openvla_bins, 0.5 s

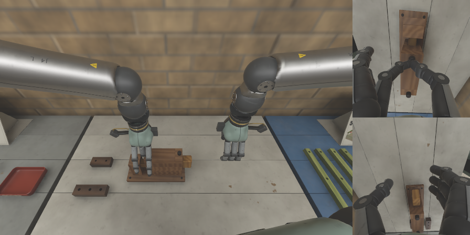R 190 110 560, 0 69 73, 0 73 -69, 72, tips 0 -46 145, 23 44 146, 0 44 147, -23 44 147. L -113 125 563, 0 69 73, 0 -73 69, 0, tips 0 7 144, 23 -77 145, 0 -4 146, -23 -88 140. Base. Camera 684, 0 -69 -72

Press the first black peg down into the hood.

128 128 128 128 128 128 146 128 128 128 128 128 128 128 128 128 128 128 128 115 98 96 128 128 128 80 128 164 139 128 114 119 128 79 147 128 117 120 128 128 128
